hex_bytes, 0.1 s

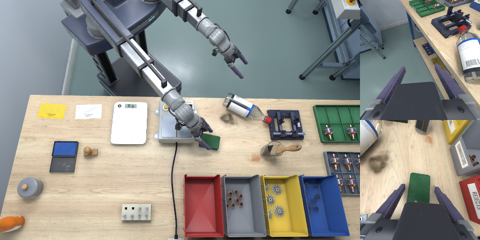R 181 1052 296, 54 81 -22, -19 -14 -97, 80. L 369 1021 661, 69 68 -25, -34 0 -94, 80. Camera 1104, 4 94 35, 100 -4 0

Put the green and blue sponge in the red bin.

7F17FB84B7FB7717F9001800800800800800800000
